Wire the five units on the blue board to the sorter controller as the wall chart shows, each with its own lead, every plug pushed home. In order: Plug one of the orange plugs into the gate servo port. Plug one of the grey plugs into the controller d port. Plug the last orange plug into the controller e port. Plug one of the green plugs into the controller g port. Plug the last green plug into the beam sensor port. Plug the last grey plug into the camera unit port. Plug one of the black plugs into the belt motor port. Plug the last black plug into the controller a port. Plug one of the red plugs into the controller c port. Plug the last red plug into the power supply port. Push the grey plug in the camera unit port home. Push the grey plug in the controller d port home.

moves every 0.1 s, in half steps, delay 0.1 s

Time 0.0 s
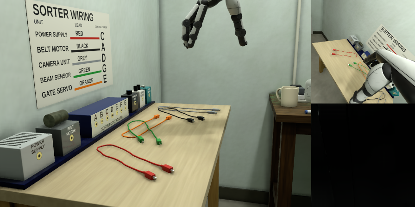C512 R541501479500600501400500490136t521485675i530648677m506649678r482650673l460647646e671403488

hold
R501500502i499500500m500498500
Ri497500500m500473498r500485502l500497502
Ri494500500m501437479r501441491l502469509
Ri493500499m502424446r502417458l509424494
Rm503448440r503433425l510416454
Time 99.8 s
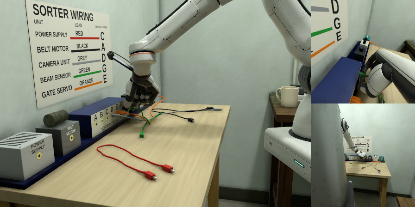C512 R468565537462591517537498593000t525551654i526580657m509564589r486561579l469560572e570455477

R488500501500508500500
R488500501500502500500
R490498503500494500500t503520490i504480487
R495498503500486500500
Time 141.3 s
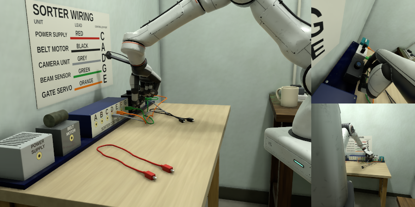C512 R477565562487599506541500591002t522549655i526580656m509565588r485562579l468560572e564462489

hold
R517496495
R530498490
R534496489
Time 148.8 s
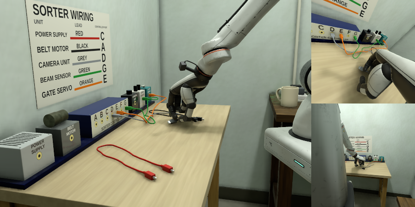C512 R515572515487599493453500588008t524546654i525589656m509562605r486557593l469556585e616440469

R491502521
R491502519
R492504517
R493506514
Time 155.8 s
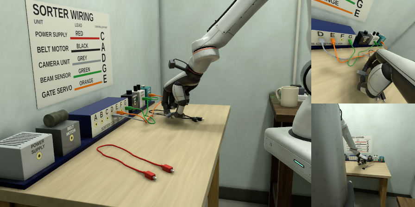C512 R509570525486599494460500592001t524550654i525584656m509562591r486558581l469558573e609441472

R503460543500534500500t502508497i502491496
R502476547499536498500t501510496i502490495m500501499r500502499
R501486549499536498500t501511495i502488494
R497492552501536498500t501513495i502487493
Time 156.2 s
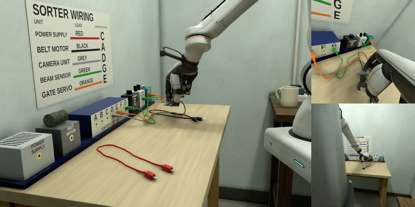C512 R510562535485599497484501599001t525551653i526583656m509564589r486560579l469559572e609441472

R494496553501536498500i503486493
R489502551502536499500t502514495
R485508552502536499500
R479510545502532499500
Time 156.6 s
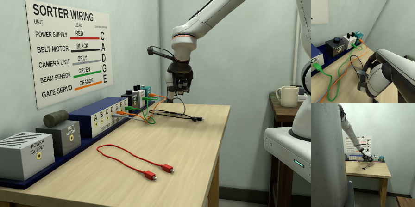C512 R508561546485599501512501599001t525551654i526583656m509564589r486561579l469559572e600443476

R475512538502528499500
R478512525502520499500
R481510513502510499500
R487504506
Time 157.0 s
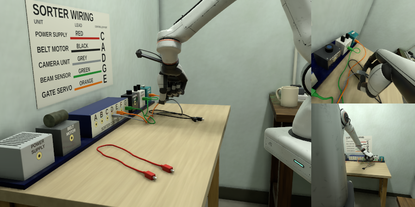C512 R503564554486599504530500595001t525551654i526583656m509564589r486561579l469559572e588447481

hold
Rt502512495i502487493
R502498499t502507498i501491496m500500499r499501499l500501500
Rt501505498i500493497
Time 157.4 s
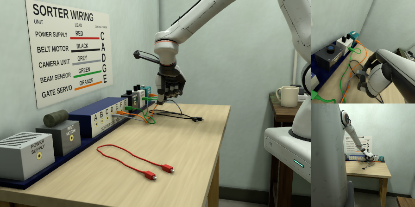C512 R501565554486599505530500595001t525551654i526583656m509564589r486561579l469559572e586448482

hold
Rm500500501
Rl501499500
hold
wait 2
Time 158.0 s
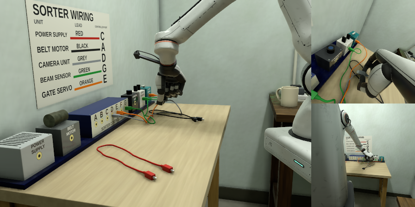C512 R501565554486599505530500595002t525550654i525583657m509564589r485561579l469559572e586448482

hold
hold
hold
hold
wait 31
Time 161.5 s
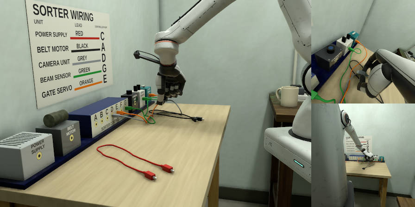C512 R501565554486599505530500595002t525550654i525583657m509564589r485561579l469559572e586448482

hold
hold
hold
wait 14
Rt501505499i502493496
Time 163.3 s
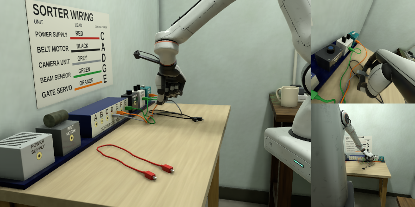C512 R501565554486599505530500595002t525550654i525583657m509564589r485561579l469559572e586448482

hold
hold
hold
hold
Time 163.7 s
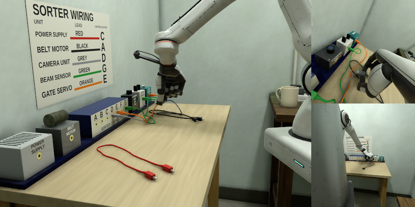C512 R501565554486599505530500595002t525550655i526583656m509564589r485561579l469559572e586448482

hold
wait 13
Rt501507497i500494497
hold
hold
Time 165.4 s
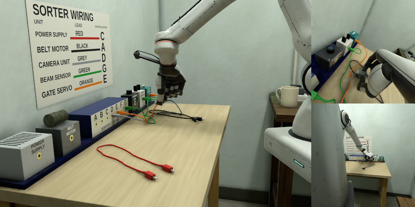C512 R502565554486599505530500595002t525550655i526583656m509564589r485561579l469559572e586448482

hold
hold
hold
hold
hold
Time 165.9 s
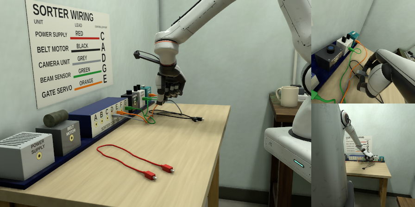C512 R502565554486599505530500595002t525550655i526583656m509564589r485561579l469559572e586448482

hold
hold
hold
hold
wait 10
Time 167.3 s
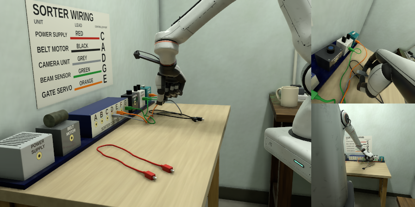C512 R501565554486599505530500595002t526550655i526583656m509564589r485561579l469559572e586448482

hold
hold
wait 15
R488500503502504508500
R477504506504506514500
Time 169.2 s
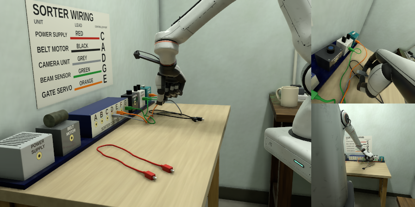C512 R501565554486599505530500595002t526550655i526583656m509564589r485561579l469559572e586448482

R473506507506506515500
R473504507507506517500t500508497i501492497
R475504507507506517500i501493497
R477504506506506515500t500507497i501494497
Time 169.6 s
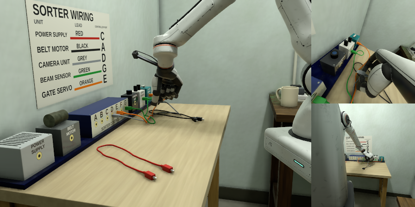C512 R495566556475596509535500594002t525550654i525583656m509564589r485561579l469559572e583449483

R485502504505502509500
hold
hold
hold
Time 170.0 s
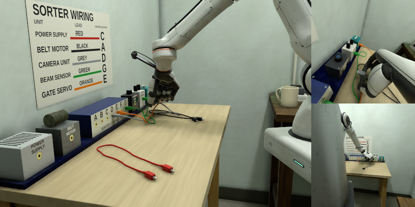C512 R491566557469594513537499593002t525550654i525583656m509564589r485561579l469559572e582450483

R490498503499498504500
R479498508498496509500
R472498510498494509500
R468496511499492511500t501508497i502492496
